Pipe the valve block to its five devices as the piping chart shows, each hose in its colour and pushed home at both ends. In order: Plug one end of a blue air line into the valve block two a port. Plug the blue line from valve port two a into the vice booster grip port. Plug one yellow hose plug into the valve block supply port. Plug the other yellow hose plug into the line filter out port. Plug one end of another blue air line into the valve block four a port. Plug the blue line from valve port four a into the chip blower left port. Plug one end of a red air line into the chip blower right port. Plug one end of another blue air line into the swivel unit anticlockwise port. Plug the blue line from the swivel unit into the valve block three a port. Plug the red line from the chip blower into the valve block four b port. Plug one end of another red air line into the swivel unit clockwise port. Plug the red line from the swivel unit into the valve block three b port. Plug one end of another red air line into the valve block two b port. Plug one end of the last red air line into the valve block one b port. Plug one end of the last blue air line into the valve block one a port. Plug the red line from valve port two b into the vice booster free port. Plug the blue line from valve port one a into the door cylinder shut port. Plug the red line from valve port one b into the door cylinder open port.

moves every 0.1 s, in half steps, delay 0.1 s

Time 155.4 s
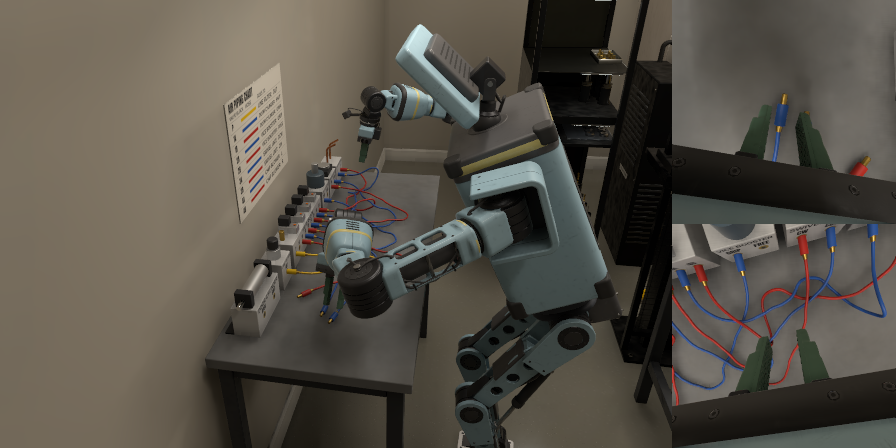C529 R520686702483599504521500598029e603649715 L491720539480591463412500547028e511666483

L502544500e501506504
L500536500
L500524500500500500472
L500512500
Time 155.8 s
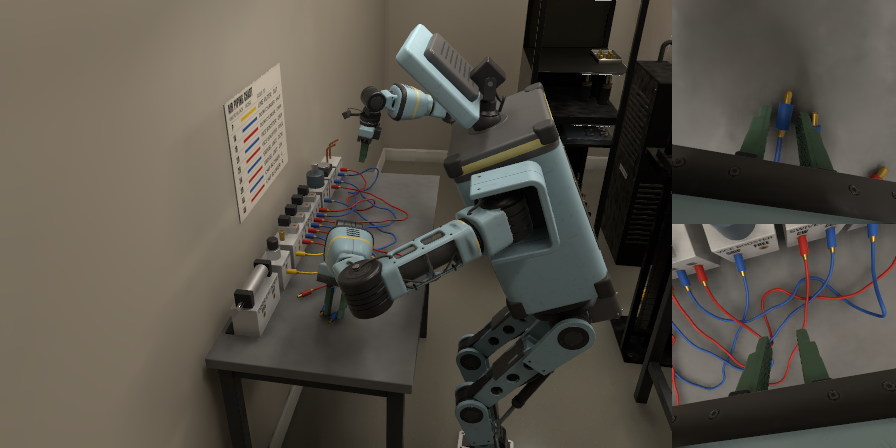C529 R520686702483599504521500598029e603649715 L492728539480591463411499546028e512667484

hold
hold
L500502500
L500496500
L498484500
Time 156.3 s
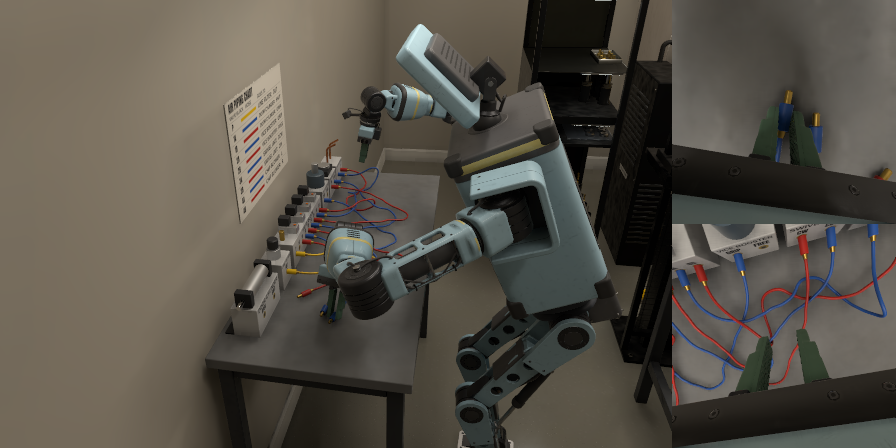C529 R520686702483599504521500598029e603649715 L492728539480591463411499546013e512668484

L497464505500502500500
L495448514500508500500e488470509
L486440530500520500500e478446520
Re500494500 L478436548500532500500e473428533
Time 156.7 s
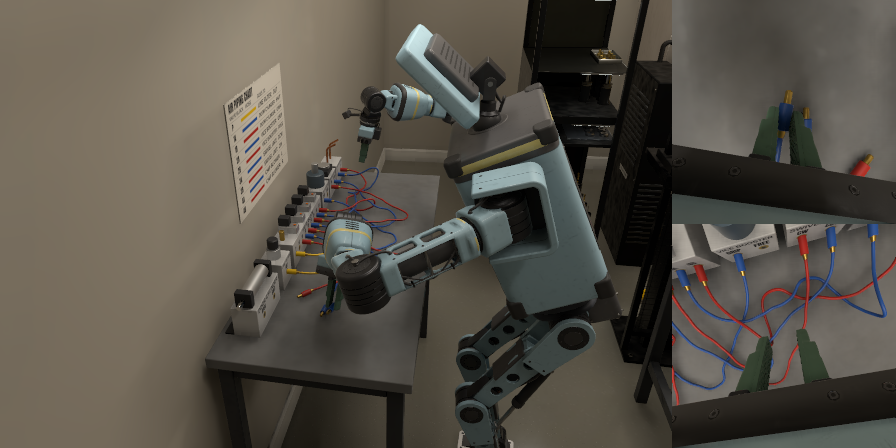C529 R520686702483599504521500598029e603649715 L491720541478591464413499550013e511665484

L470434567500544498500e476428545
L465436580500552498500e480440548
L465442588500556500500e485456551
L468448590500558500500e489466550
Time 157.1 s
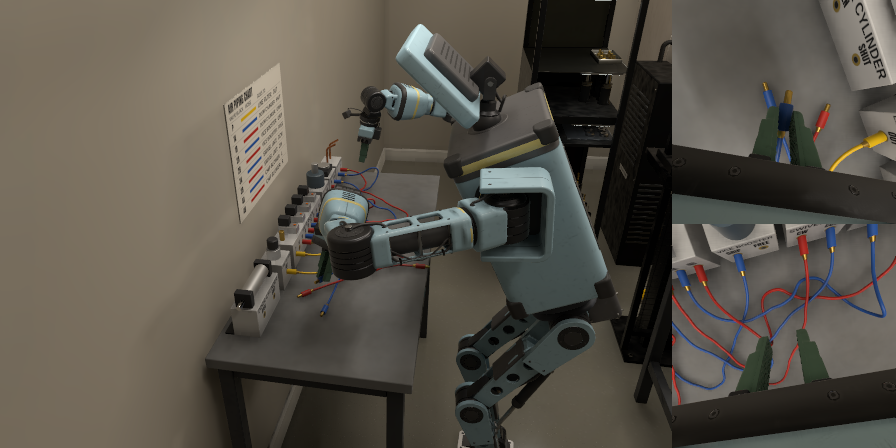C529 R520686702483599504521500598029e603648715 L485706556468591473435500576013e506650493

L473456593502556500500e492472551
L481474595502552500500e493482557
L493490600502548501500e496492561
L502504602500544502500e499500566
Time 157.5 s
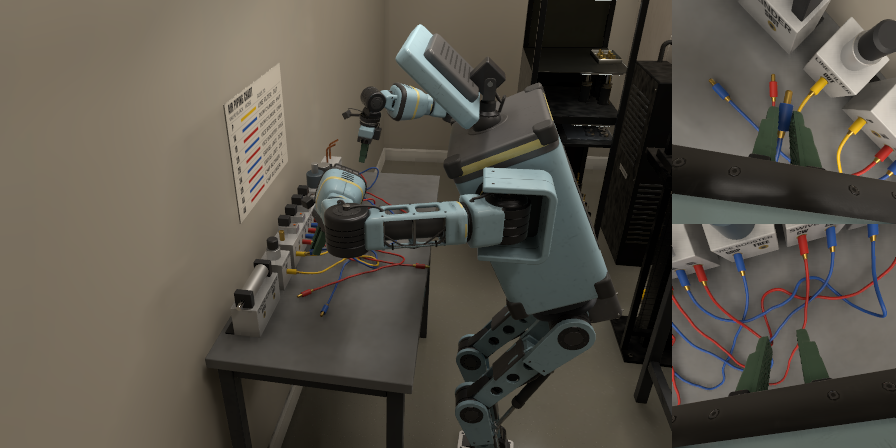C529 R520687702483599504521500598029e603648715 L480699577460591488470500595013e504644505

L506512603500542500500e502510569
L508518603502542500500e505522565
L507518599502540500500
L507522591502536500500
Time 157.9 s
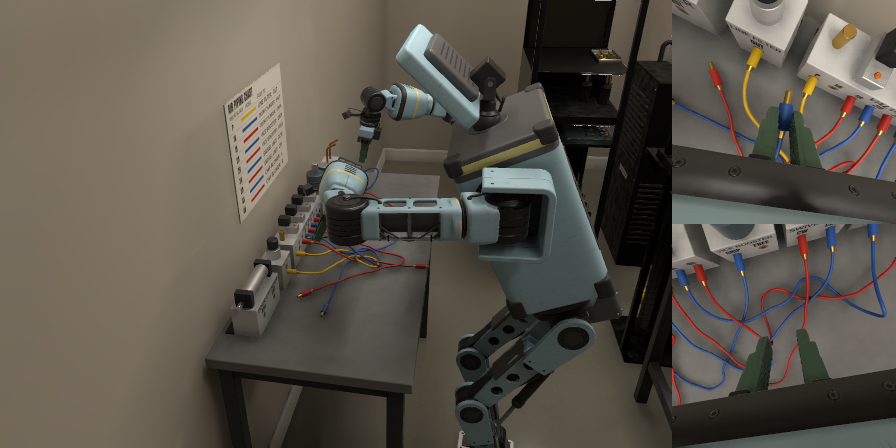C529 R520686702483599504521500598029e603648715 L481701599458591501502499600013e504646520

L502530569500528500500
L495540550500520500500
L490548527502510500500
L486554511
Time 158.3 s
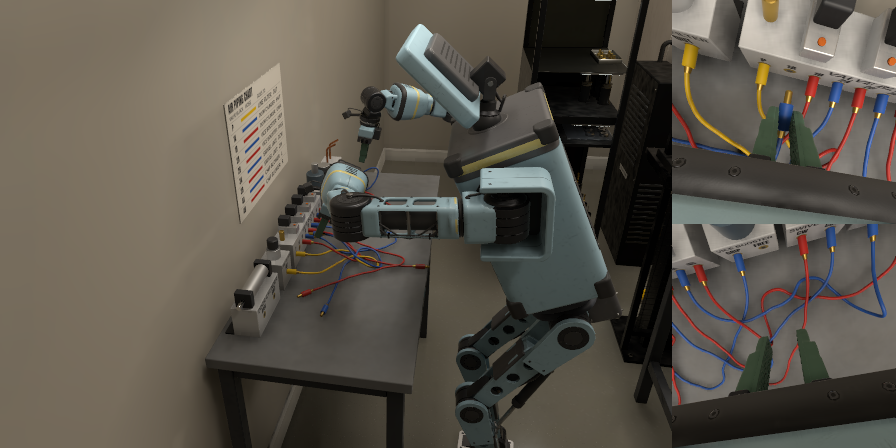C529 R520686702483599504521500598029e603648715 L481708613459591509521500598013e506650531

R500500500 L487552505
L488544503500500502500e504518507
L490532502
L494518501
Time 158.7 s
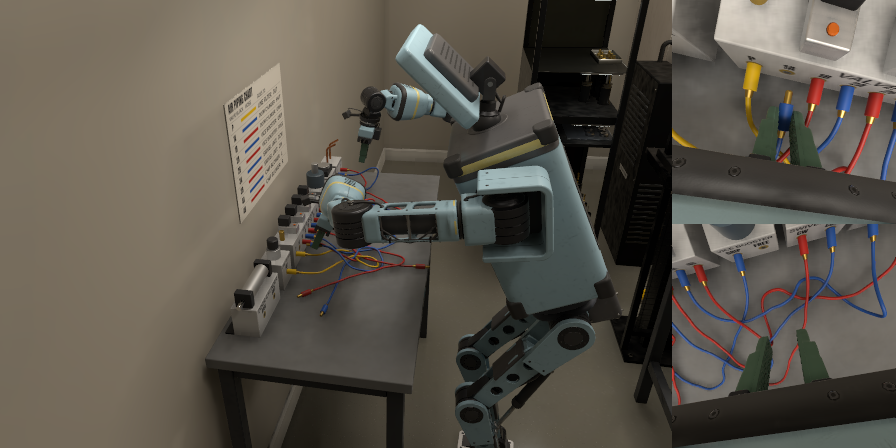C529 R520687702483599504521500598029e603648715 L478719614459591509521499598013e508656533

L498508499
hold
hold
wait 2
L493500497
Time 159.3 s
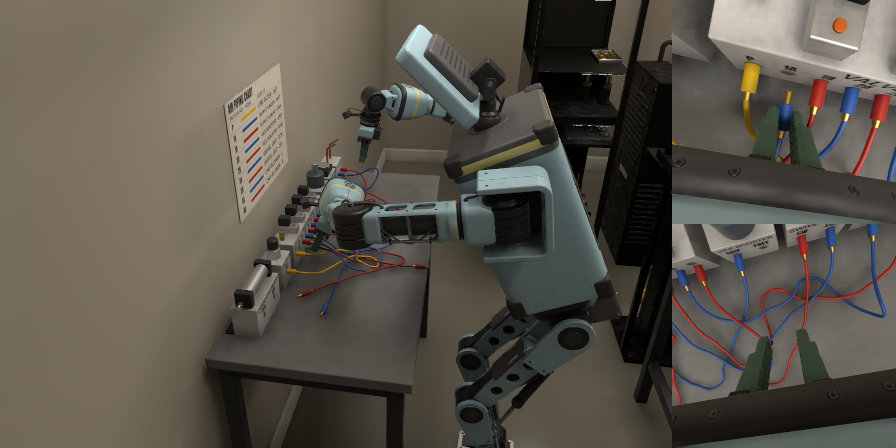C529 R520686702483599504521500598029e603648715 L477720614459591510521499598013e508657533

L489500496
L487498497
L487498499
L488498501
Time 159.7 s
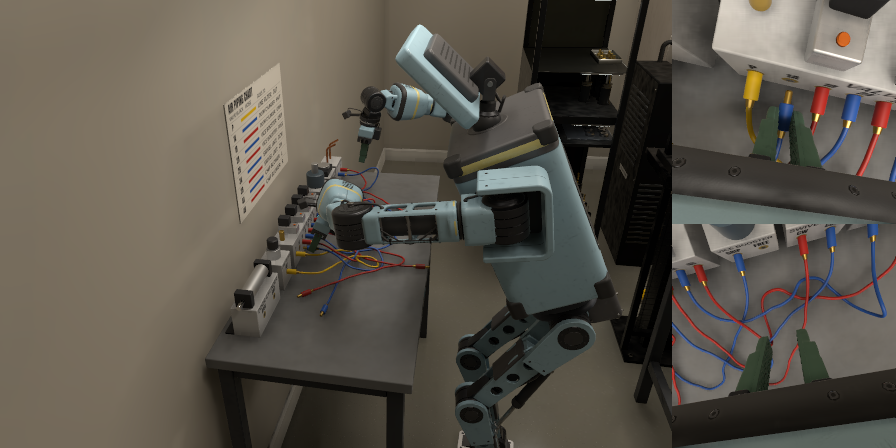C529 R520686702483599504521500598029e603648715 L475720613459591509521499598013e508657533

L490500502
L488500503500500502500
L484500504
L479500505500500502500
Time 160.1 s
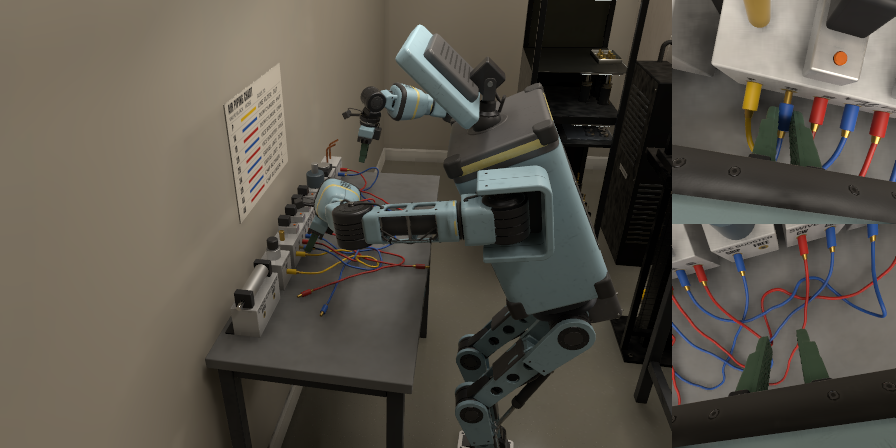C529 R520686702483599504521500598029e603648715 L472720614458590510521499598013e508657533

L473500506501500504500
L469500507501500506500
L469500507
L471500507
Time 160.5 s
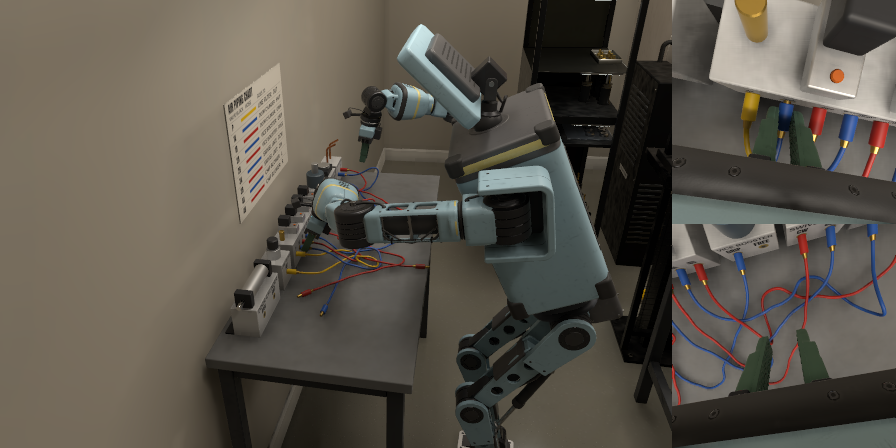C529 R520686702483598504521500598029e603648715 L469720614458590509521500598013e509658535

hold
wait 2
L487500505503500503500
L495500503502500501500
L500500502
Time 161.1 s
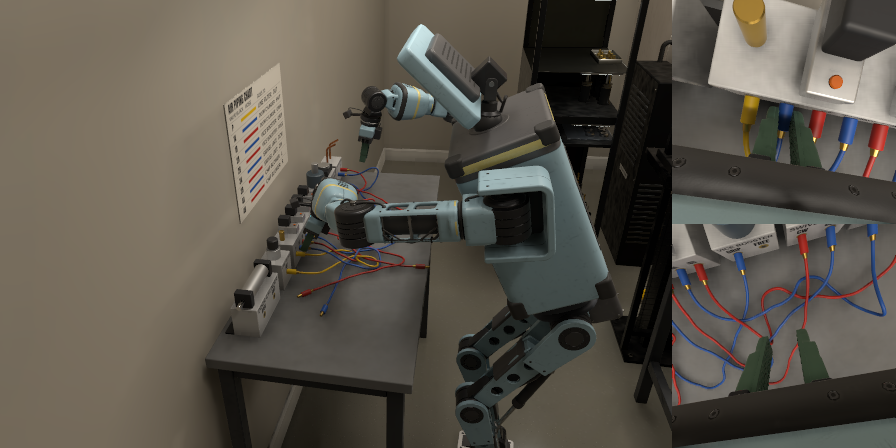C529 R520686702483598504521500598029e603648715 L469720614458590509521500598013e509658536

L502500501502500500500
L504498501e498492499
hold
hold
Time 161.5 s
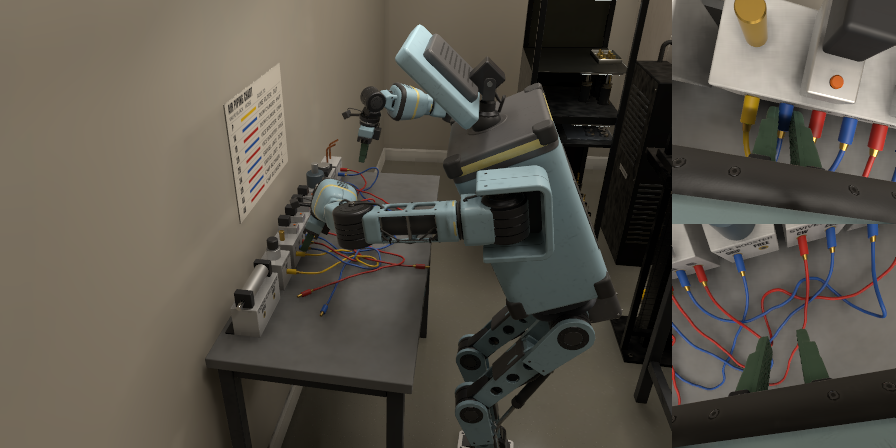C529 R520687702483599504521500598029e603648715 L469720614458590509521499598013e508657535

hold
R500500498500494502500 L504500501500502500515
R498502490501486504500
R492506473501480506500
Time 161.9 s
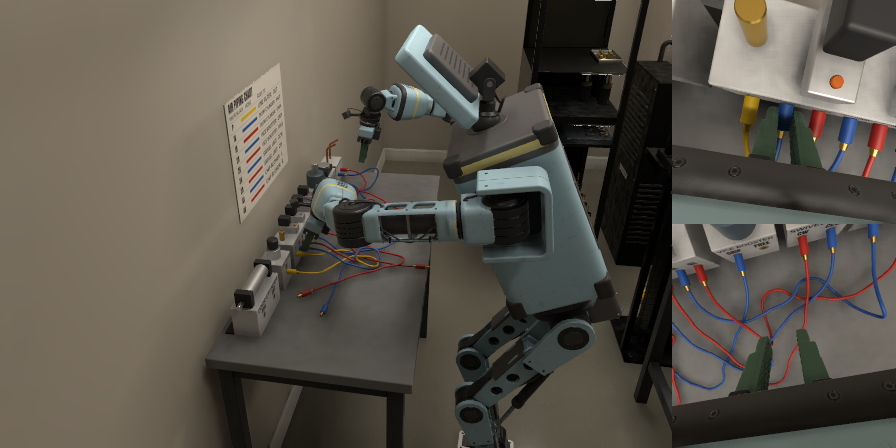C529 R519686702483598504520500598029e603648715 L470720614458590510521499598020e508657535

R484508450500478508500 L500498498
R474514424500480508500 L503490497500500498500
R466520401501482506500 L509480496
R461522388501484504500 L517466486499500494500
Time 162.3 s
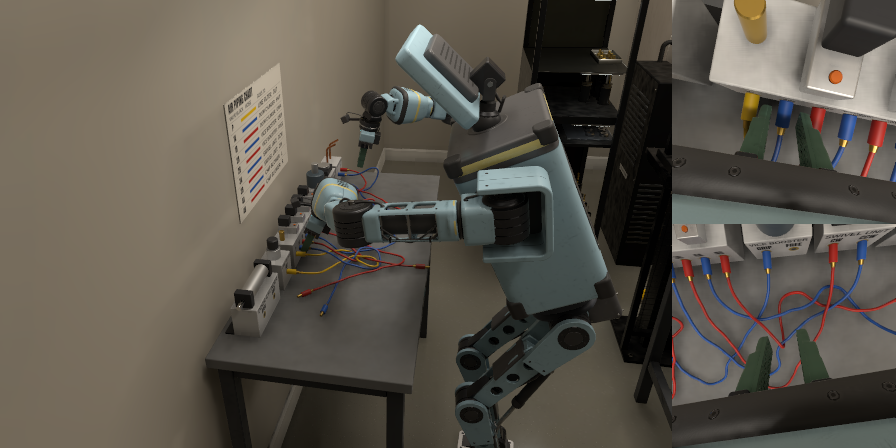C529 R516688692477597501505500600029e601650715 L470719614459591510521499598028e508657534

R460522384499488504500e427516476 L522454470498498492500
R460522382499488504500 L520450444498500492500
R460522382499488504500 L516456418498500492500
R461524380499488504500 L506462394498500492500e486474396
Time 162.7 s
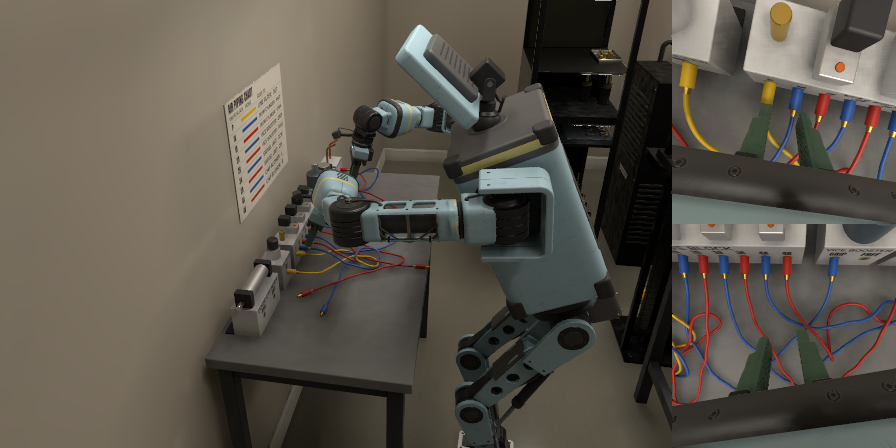C529 R508693667474597499495500600029e585654710 L474710607463592509521499598028e505652527

R462522382499490504500 L498472377498500492500e493476384
R460522384499490504500 L494476370498500492500e504480376
R460524384499488504500 L496476368498500492500e513484380
R460522384499488504500 L496476368498500492500e523486380
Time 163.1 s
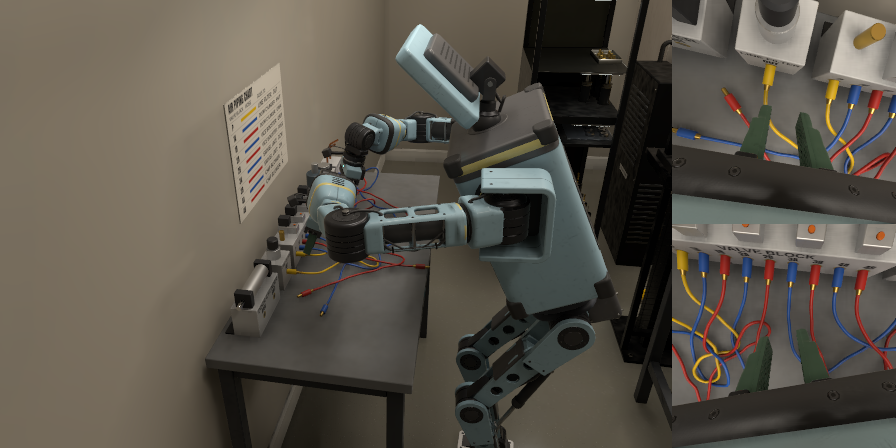C529 R499698642472596496487500599029e568659699 L475703583467594508521499598028e504647502

R462522382499488504500 L496476368498500492500e532486384
R462522382499488504500 L496476368498500492500e541486388
R460522382499488504500 L496476368498498492500e549486394
R460522382499490504500 L494476370498500492500e556488398
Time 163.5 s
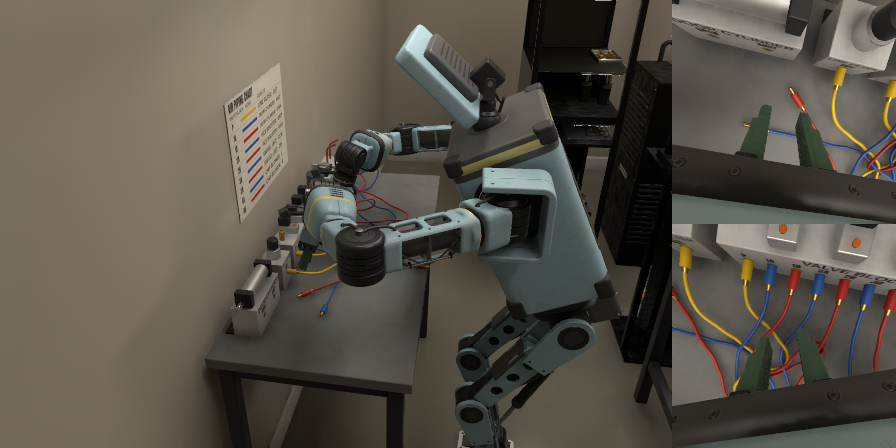C529 R491703616469595493478500597029e552663682 L474698554472596507522499598028e511644476

R460522382499490504500 L494474370497500495500e560488408
R462524384499488504500 L496478369496500493500e564492415
R460522384497488507500 L494474370498500492500e567494425
R464526389497486507500 L494474370499500494500e568494433
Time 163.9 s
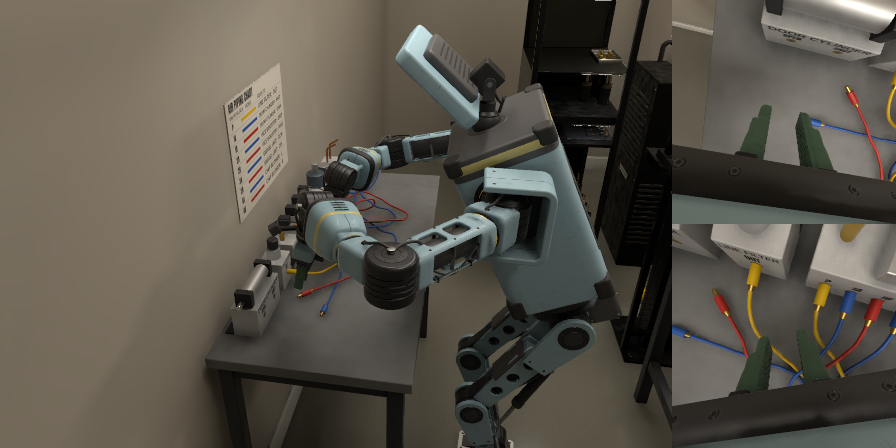C529 R482708591468594490470500595029e541665661 L473693526476597506522500598028e524642456

R466530399497482507500 L494476372499500494500e566492441
R474536426497480507500 L496480386499498494500
R482536451496478507500 L496482404499498494500
R488530476496480507500 L496486431497500497500
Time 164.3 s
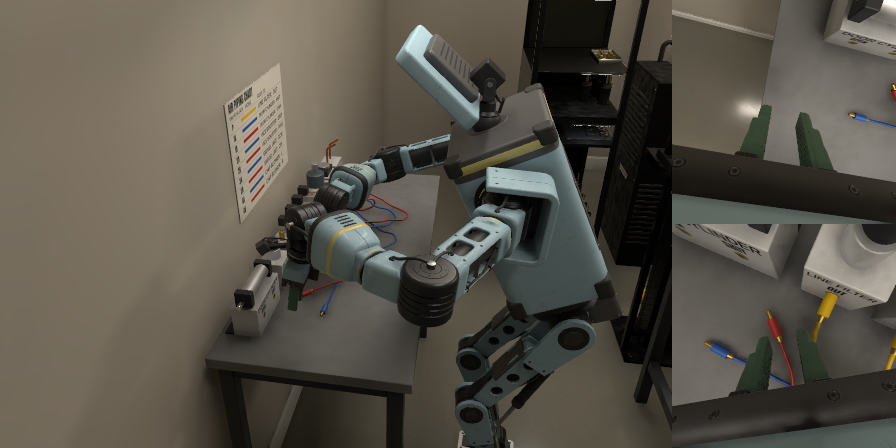C529 R475715569465593485458499591029e537667643 L471688499480598505521499598028e537641443

R496524493497486505500 L498492457
R500512500499492502500 L499496480
R500504500
hold
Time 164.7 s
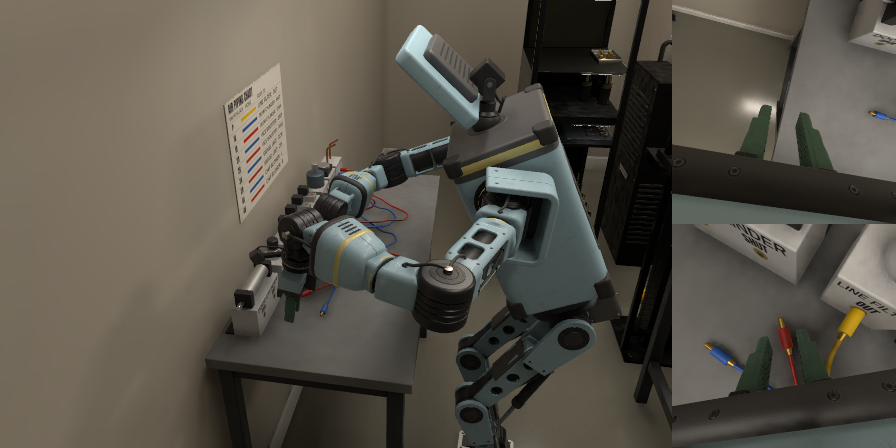C529 R474719566464591479449500586029e538670641 L471685488482598504521500598028e542641440

hold
L500500500
hold
R500506500
R502516500500498500500
R501530498498496500500
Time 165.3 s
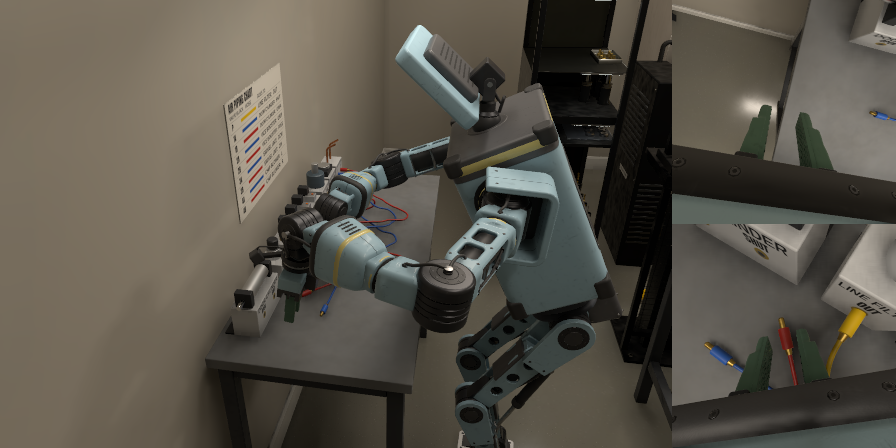C529 R474720566464591479448500586029e538670641 L471685488482598504521500598028e542641440

R500542500
R500540500500498500500
R500530498
R500516500
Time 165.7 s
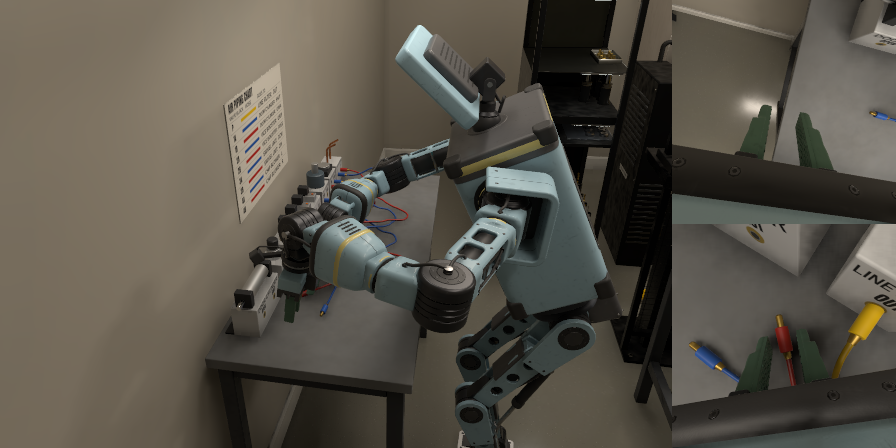C529 R474728566465591477446500584029e539674641 L471685488482598504521500598028e542641440

hold
hold
R500502500500500500472
hold
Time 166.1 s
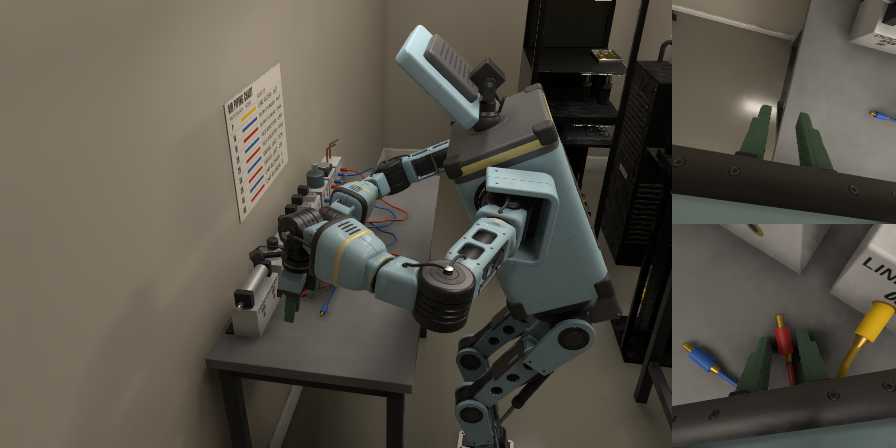C529 R474729566465591477446500584029e540675641 L471685488482598504521500598028e542641440

hold
hold
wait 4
R500494500500502500500e498490500
R500482500500504500500
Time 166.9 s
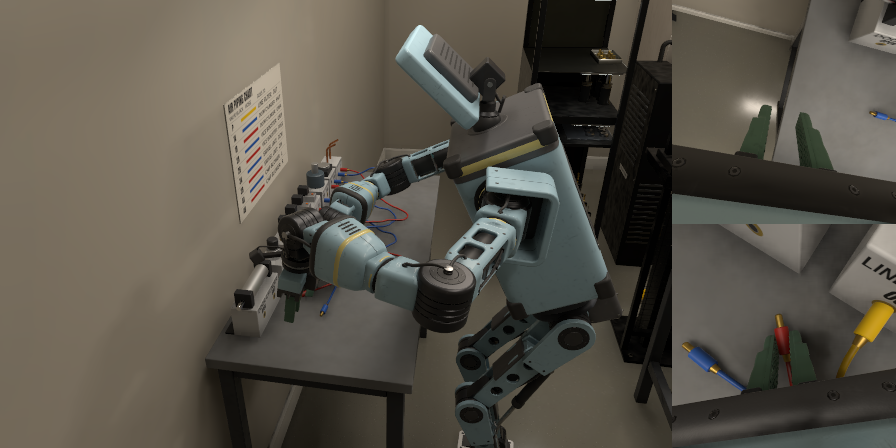C529 R474729566464591477446500584014e540675641 L471685488482598504521500598028e542641440

R500462500500506500500
R500446500500508500500
R500430498500510500500
R500422500500512500500
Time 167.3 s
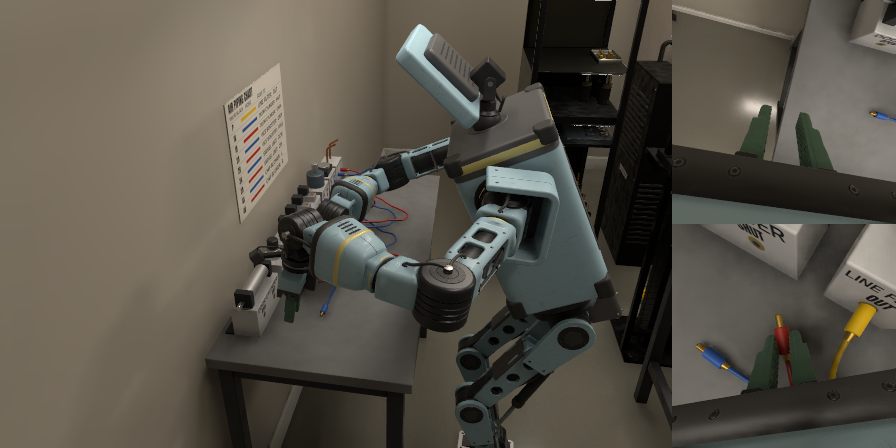C529 R474722566463591479450500586014e538672641 L471685488482598504521500598028e542641440

R500420502500512500500e486458503
R500424510500512500500e488458509
R504440528500510500500
R510454549500510500500
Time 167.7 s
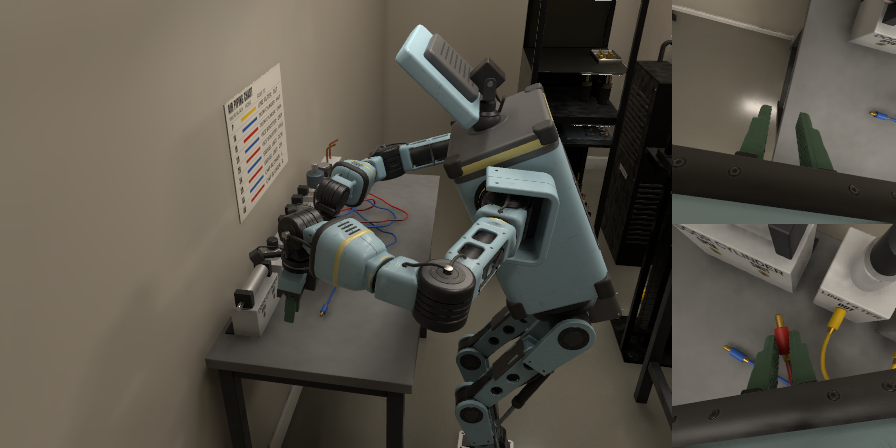C529 R474706567462591482458500591014e536663642 L471685488482598504521500598028e542641440

R515472574500512498500
R520486592500512498500
R522494602500510500500e527502590
R523498606500510500500e534500591
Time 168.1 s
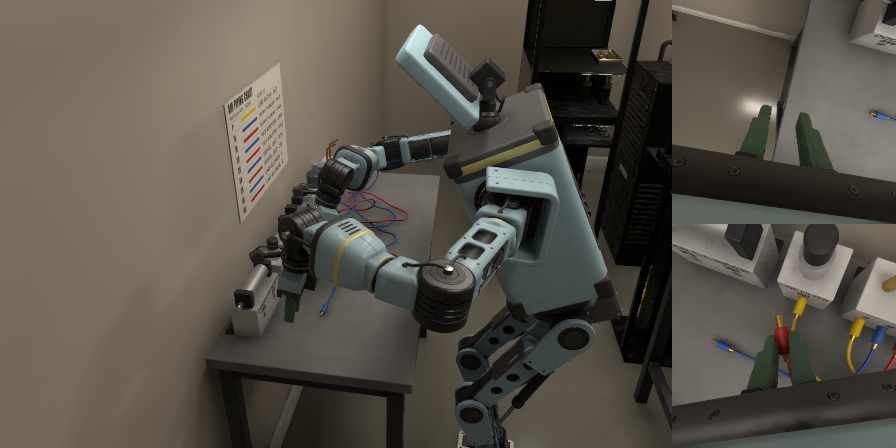C529 R477699582460591485465501594014e538662655 L471685488482598504521500598028e542641440

R523498608500510500500e539502587
R523498608501510498500e544502584
R523498608501512498500e547500579
R523498608500512500500e553498578
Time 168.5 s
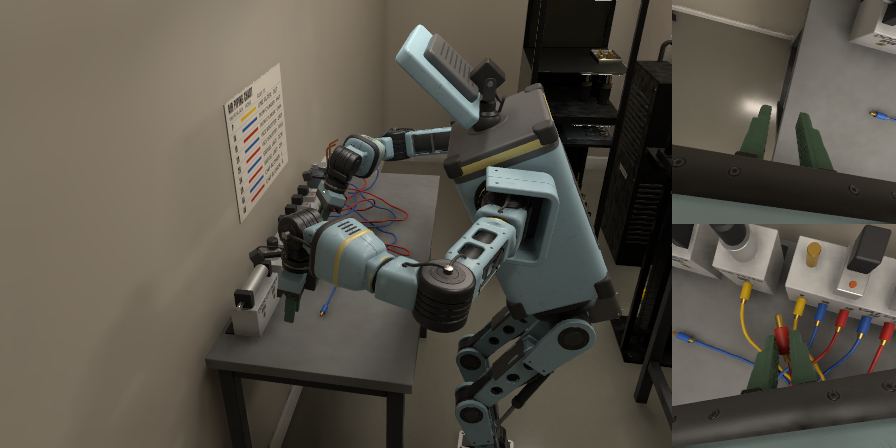C529 R482698604459590488472500596014e547662675 L471685488482598504521500598028e542641440

R523498608500510500500e559496575
R523496606500510500500e561494568
R523498606500510500500e562494563
R523498606500510500500e565492559
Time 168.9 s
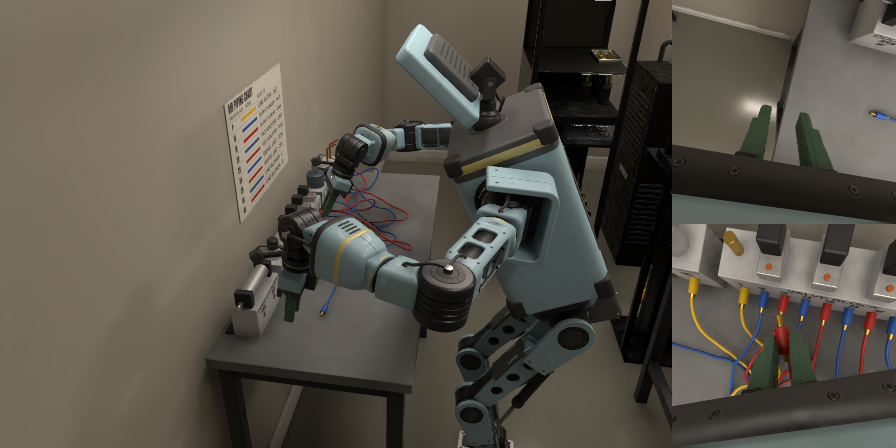C529 R487697628458590491480500598014e559662691 L471685488482598504521500598028e542640440

R523496608502512500500e566490554
R523496608501512498500e567486550
R523500608500510498500
R523496606500510500500
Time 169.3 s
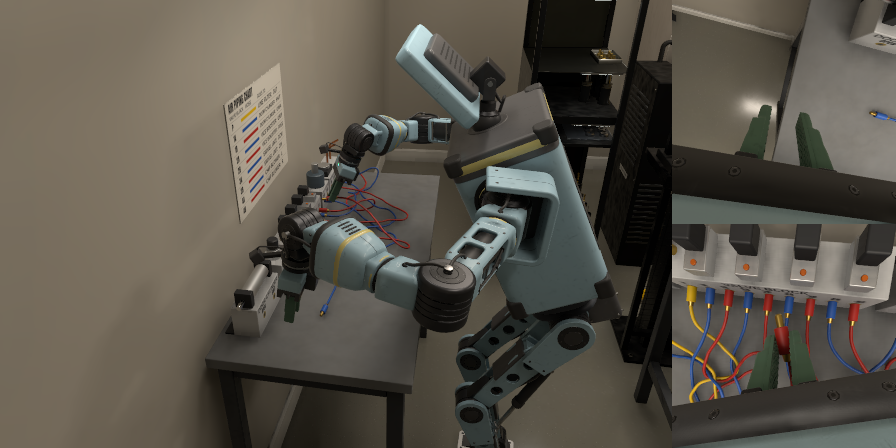C529 R493697651458591495489500599014e574660703 L471685488482598504521500598028e542641440

R523496608500512500500
R523496606500512500500
R523496608502510500500
R522498604502510500500
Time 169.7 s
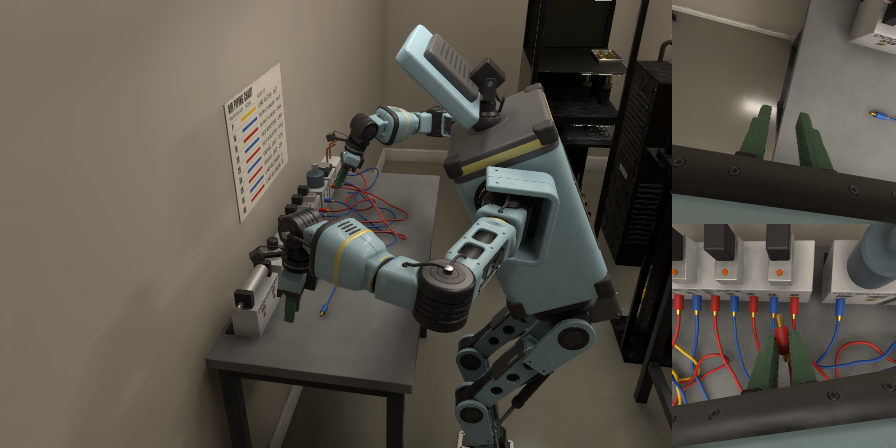C529 R498696674458591498497501600014e588657710 L471685488482598504521500598028e542641440

R521502600500510500500e551480517
R517508589500510500500
R510520568500512500500
R502538545500512500500
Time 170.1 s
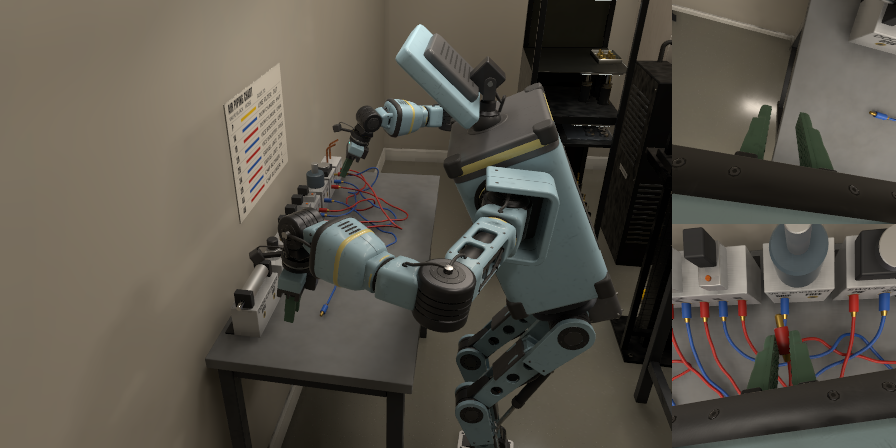C529 R502696695458591502504500600014e599654714 L471685488482598504521500598028e542641440

R494548526502510501500
R490556511502510500500
R489560505500512500500
R488560503500510500500
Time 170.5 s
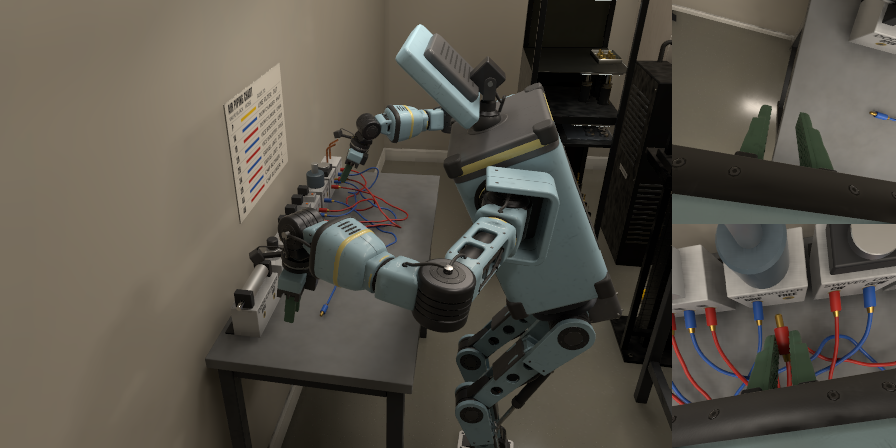C529 R501706701458591506512500599014e600656714 L471685488482598504521500598028e542641440

R490556502500510500500
R490548500500508500500
R492534502500506502500
R496520501
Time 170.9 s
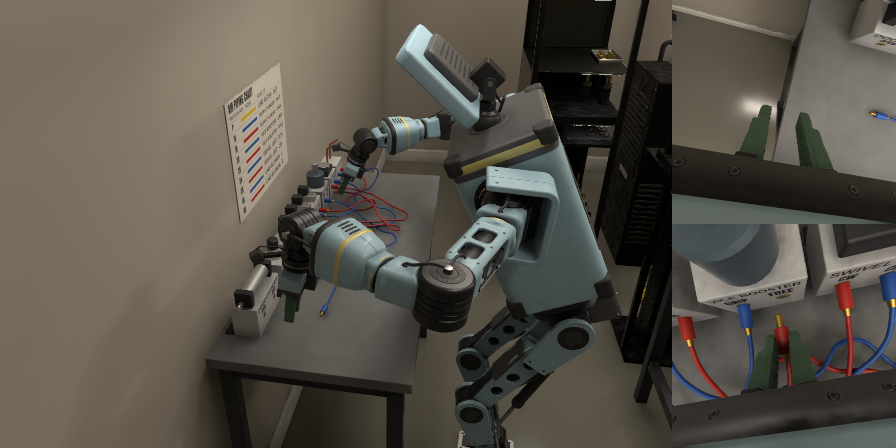C529 R499718702459591508520500598014e597661712 L471685488482598504521500598028e542641440

R498510500500502500500
hold
hold
hold
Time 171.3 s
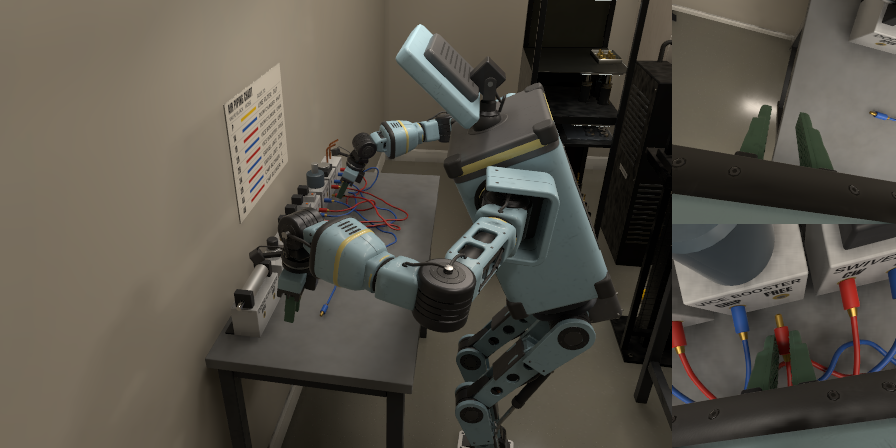C529 R498721702459591509522500598014e596663712 L471685488482598504521500598028e542641440

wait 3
R495500505
R490500511498498500500
R488500511
R490502509
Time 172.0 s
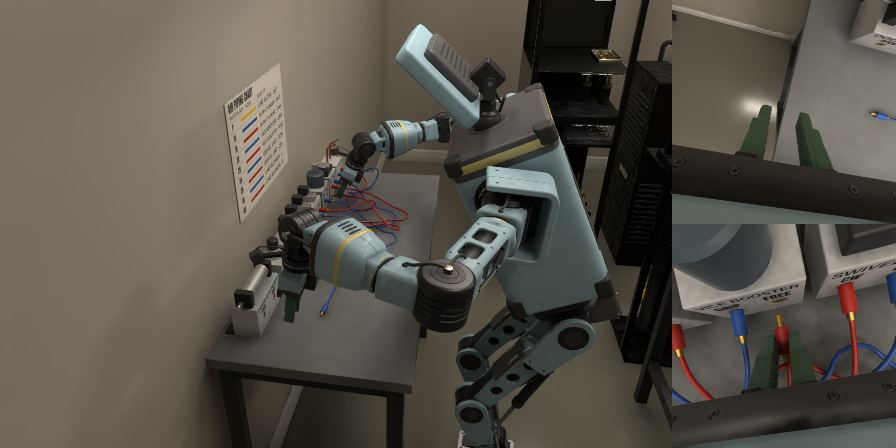C529 R497721703458591508521500598014e596663712 L471685488482598504521500598028e542641440

R491502504
R490500502
R488500503
R484500504500500502500
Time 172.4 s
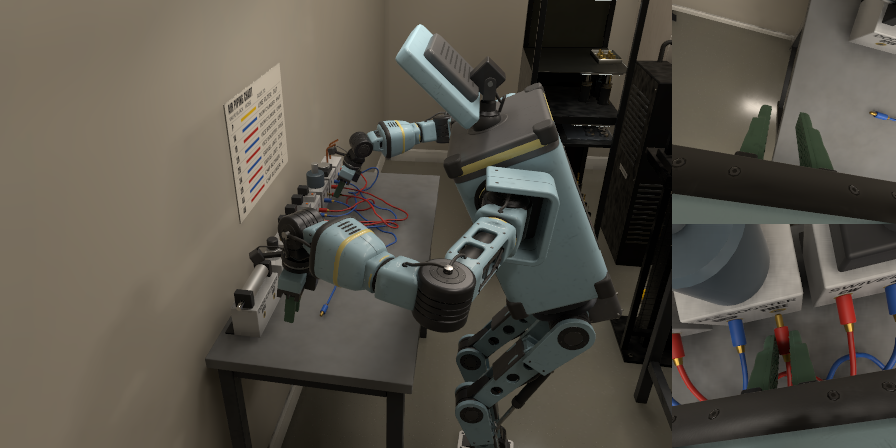C529 R495721704458590508521501598014e594663711 L471685488482598504521500598028e542641440

R479500505501500504500e485498495
R473498506
R469498507501500506500
R467498508502500508500
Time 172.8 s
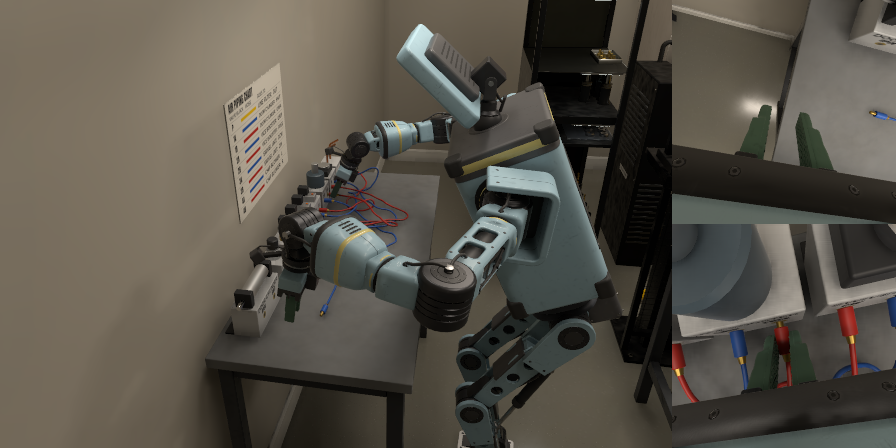C529 R492721705458590508521501598014e591663710 L471685488482598504521500598028e542640440

R469498507
hold
hold
hold
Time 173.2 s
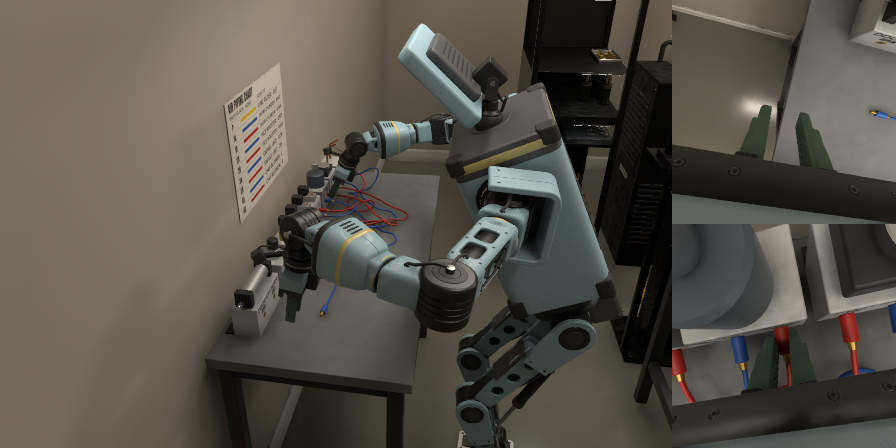C529 R491722705458590508521501598014e590664709 L472685488482598504521500598028e542640440

R484498504501500506500
R494498501501500504500
R500498500500500502500
R501498498500500500500
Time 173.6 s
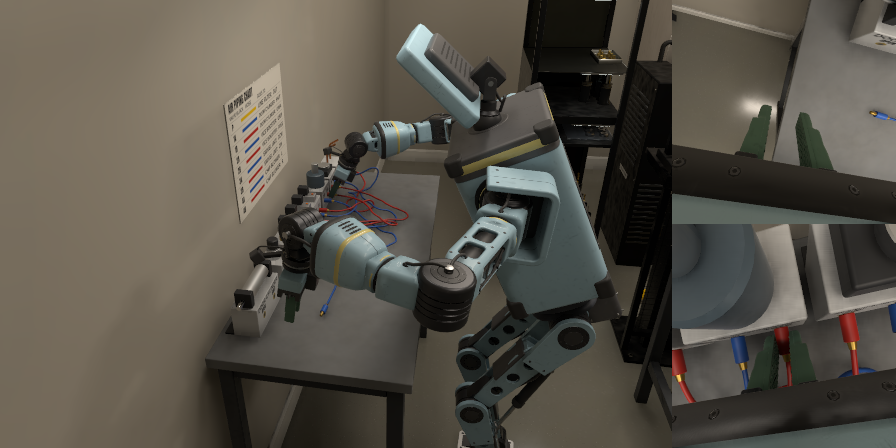C529 R491722705458590508521501598014e590663710 L471685488482598504521500598028e542640440

R501498498
hold
hold
R501498498500498500515 L503506512500492500500
L506512525500482502500
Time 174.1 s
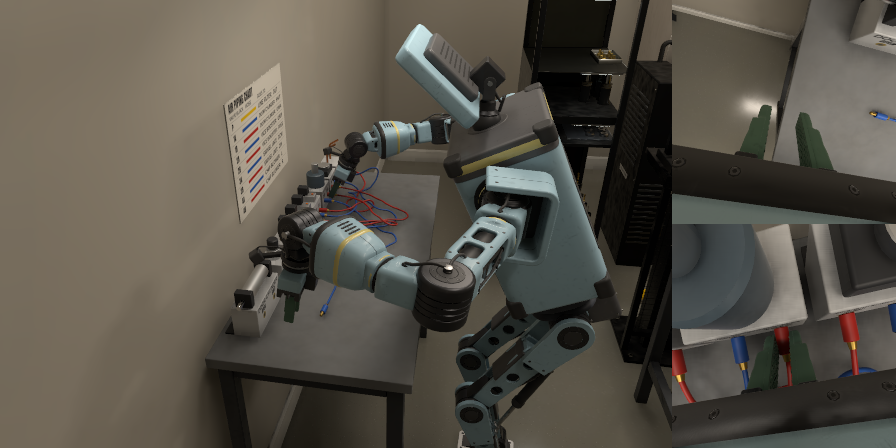C529 R491722705458590509521500598014e591663710 L471685488482598504520500598028e542640440

R502498500500500500500 L511522549501468506500
R502498501 L518530568500454508500
R504494501 L520536584498442511500
R508486500500500498500 L522540593497436513500
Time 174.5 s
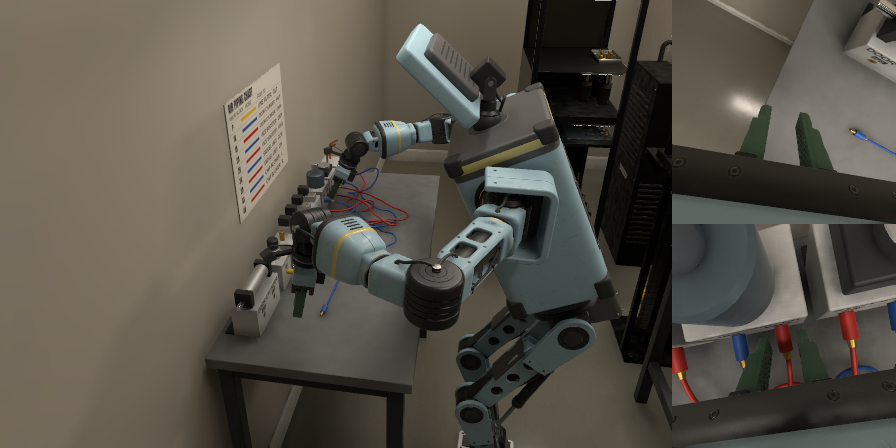C529 R492721705458590509521500598029e591663710 L474691500477597498493500600028e538642442

R518470498499500496500 L525544597497434513500
R527454494498500492500 L525544599495432512500
R539440493497500488500 L523544599495430512500
R552428492496500484500 L524544603493428512500e419528620
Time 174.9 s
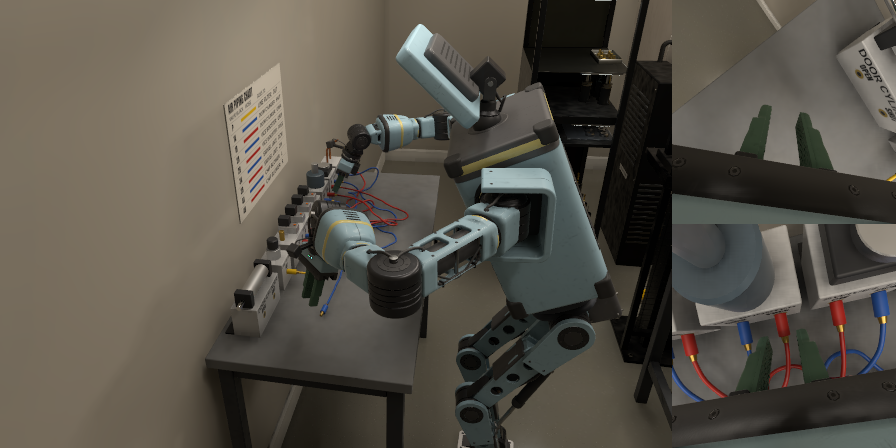C529 R496713704462592508521500598029e593661711 L479700521473595483447500584028e524645456

R566422493496500482500 L526548601492430510500e430534630
R574418493495502481500 L524548593492436508500e447536625
R574424491495502479500 L519550574491448506500
R564432491495500481500 L514546552495462505500
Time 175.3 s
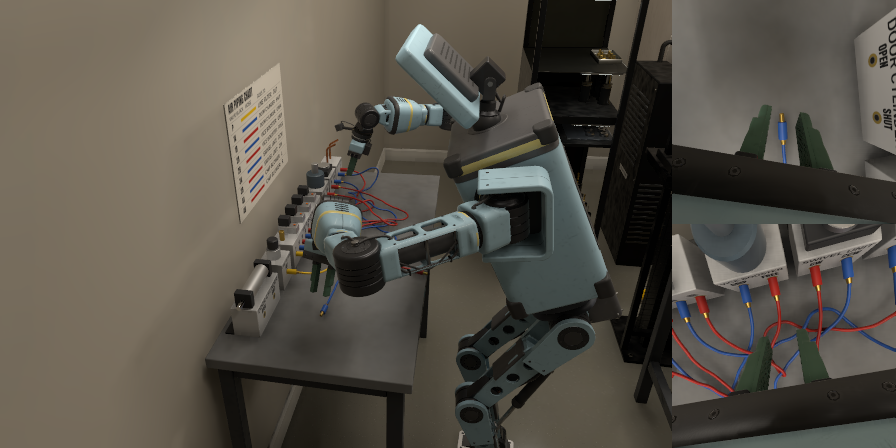C529 R510696703474596506522500598029e599653714 L484711542481592465413500549028e509653483

R548450493498500484500 L509542529499478502500
R530468495498500490500 L503528512
R516484498499500494500 L499516504500498500500
R506494501
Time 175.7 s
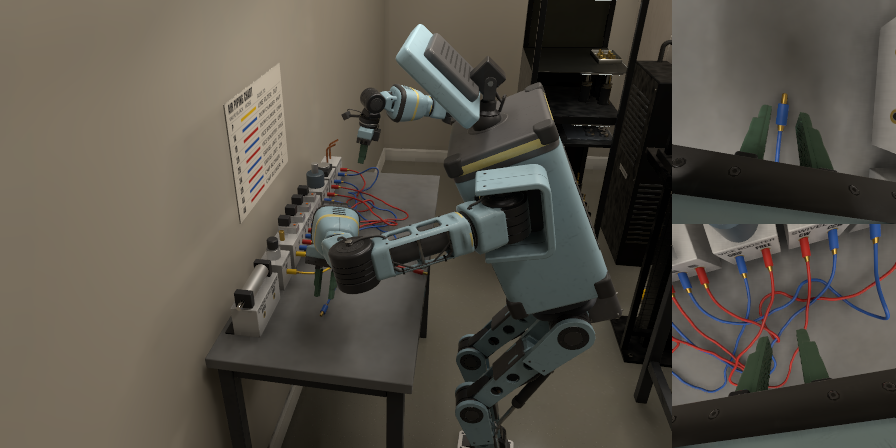C529 R519687702483598504522500598029e603649715 L486718547485591461407500536028e507659494

L500502500
R500500500
hold
hold
L500510500500496500500
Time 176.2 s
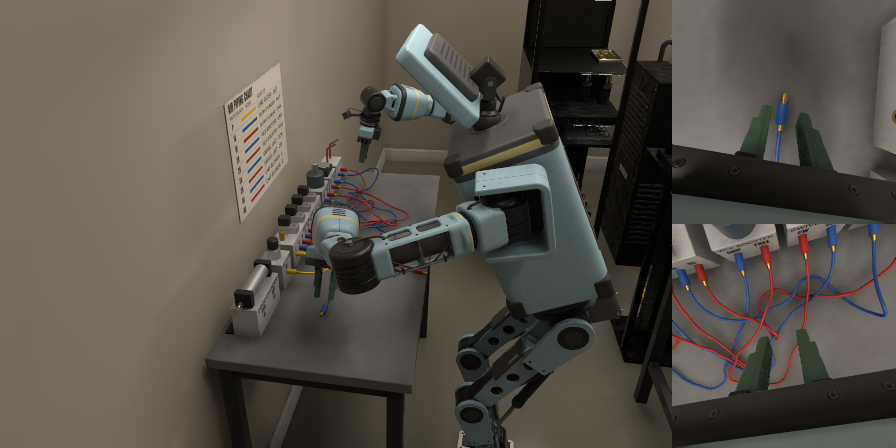C529 R520686702483599504522500598029e603649715 L486719548485591461407500536028e507659494

L500522500500492500500
L500536500500490500500
L498542499500492502500
L500536498
